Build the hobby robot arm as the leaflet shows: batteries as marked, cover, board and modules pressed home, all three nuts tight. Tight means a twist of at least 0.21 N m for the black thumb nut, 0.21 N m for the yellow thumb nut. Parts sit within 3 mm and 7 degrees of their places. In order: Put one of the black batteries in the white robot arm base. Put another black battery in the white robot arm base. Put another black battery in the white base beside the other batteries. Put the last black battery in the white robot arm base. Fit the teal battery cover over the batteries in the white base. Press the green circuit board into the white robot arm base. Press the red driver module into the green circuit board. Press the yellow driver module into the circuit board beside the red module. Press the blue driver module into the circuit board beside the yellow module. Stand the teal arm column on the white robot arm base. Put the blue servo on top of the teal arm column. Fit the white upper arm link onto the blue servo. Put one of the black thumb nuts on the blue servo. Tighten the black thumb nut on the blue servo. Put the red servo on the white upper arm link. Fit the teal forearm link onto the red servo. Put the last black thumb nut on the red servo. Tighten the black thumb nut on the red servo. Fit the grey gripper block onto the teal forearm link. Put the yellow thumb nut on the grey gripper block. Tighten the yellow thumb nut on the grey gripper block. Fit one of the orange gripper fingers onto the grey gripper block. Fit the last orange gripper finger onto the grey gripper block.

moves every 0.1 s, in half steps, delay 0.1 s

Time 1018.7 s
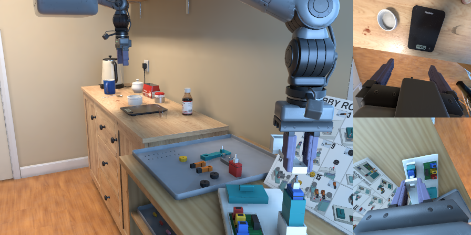C515 R557566397500600500400500502027e495464416 L428543672500600500542500409094e359450672

R499510502
R500510500
R500510500500500498500
R500512500
R500512498
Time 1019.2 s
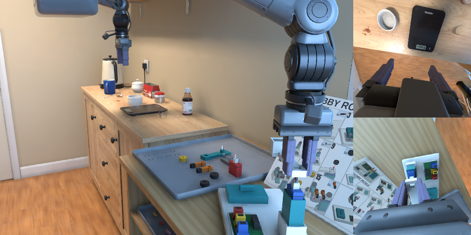C515 R557569397500600501400500502027e495465417 L428543672500600500542500409094e359450672

R500510500
R500510500
R500512502
R500512502
R500510500
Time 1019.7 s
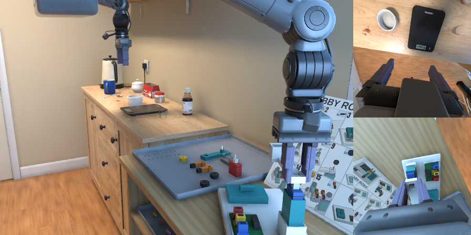C515 R557572397501600501400501502027e495466418 L428543672500600500542500409094e359450672

R500510498
R500512500e508502506
R500512502
R500510502
hold
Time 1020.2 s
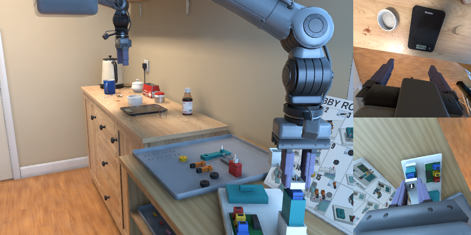C515 R557575397501600501400501502027e497468419 L428543672500600500542500409094e359449672

hold
R500502500500500500510
R500502500500500500507
hold
hold
hold
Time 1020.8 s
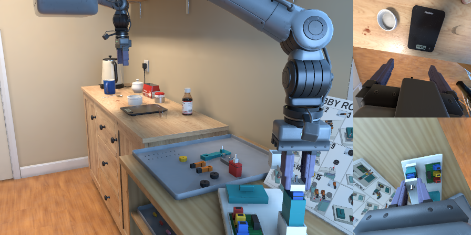C515 R557576397501600501400501502031e497468420 L428543672500600500542500409094e359450672

hold
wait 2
R500478500
R498458500
R498450507
R493456520500500502508
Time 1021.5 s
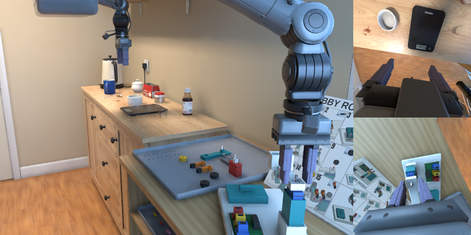C515 R557571397501600501400501502034e495465417 L428543672500600500542500409094e359449672

R482470545500498502500
R474484570
R462492591500498500500
R459496602500496500500
R460498600
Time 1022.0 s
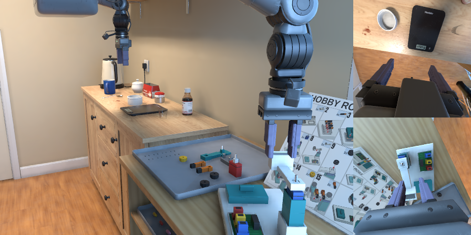C515 R552564412500600500400500501042e488457410 L428543672500600500542500409094e359450672

R464502591502498500500
R471512575502498500500
R473526566
R472546573500498502500
R468564580500496502500
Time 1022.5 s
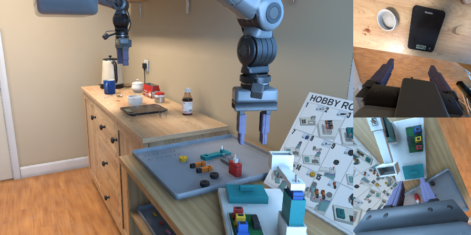C515 R542567435501600500400501498042e486457409 L428543672500600500542500409094e359450671

R467574586
R465574585500498500500e536542537
R465572587e534542539
R469570586500496498500e531550544
R466570580e527552545
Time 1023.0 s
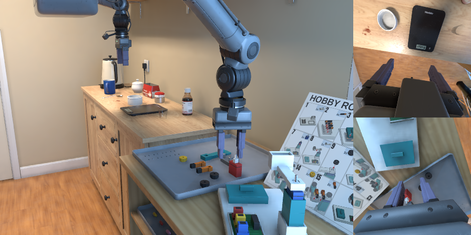C515 R534586459500600500400500496042e495468418 L428543672500600500542500409094e359450672

R470562571500498500500
R478546555
R486530536
R494516516
hold
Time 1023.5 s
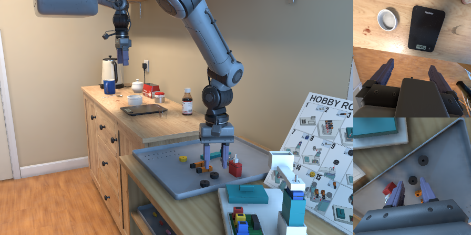C515 R527601476500600500400500494042e500480428 L428543672500600500542500409094e359450672

R500500500
hold
R500502500
R500514500500498500500
R500530500
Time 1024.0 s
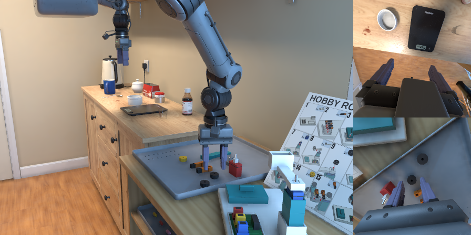C515 R526602476500600500400500494042e501480429 L428543672500600500542500409094e359450672

R500534502
R500530500
R500516500
R500504500
hold
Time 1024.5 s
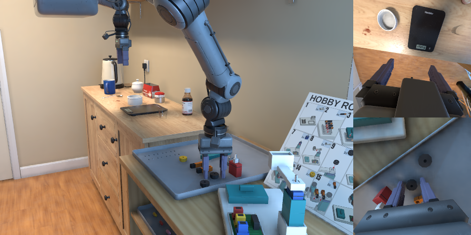C515 R526609477500600500400500493042e501485432 L428543672500600500542500409094e359450672

R500500500500500500460
R500500500500500500460
R500500500500500500460
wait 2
R500500500500500500467
hold
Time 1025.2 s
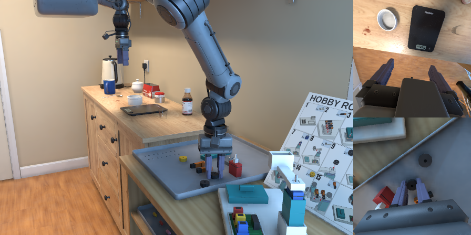C515 R527609477500600500400500493025e501485432 L428543672500600500542500409094e359450672

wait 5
R500478498
R502456493500498500500
R512440474500494500500
R518432455500490502500
R527428432500486502500
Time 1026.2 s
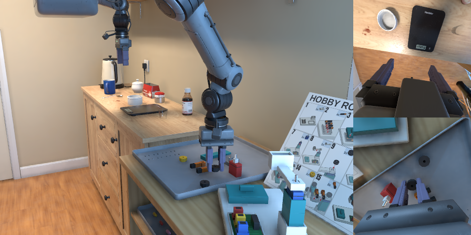C515 R528600474500600500400500491025e500479427 L428543672500600500542500409094e359450672

R533428416500482500500
R534430412500480500500
R534432412500480500500
R537430413500480500500
R536430411500480500500
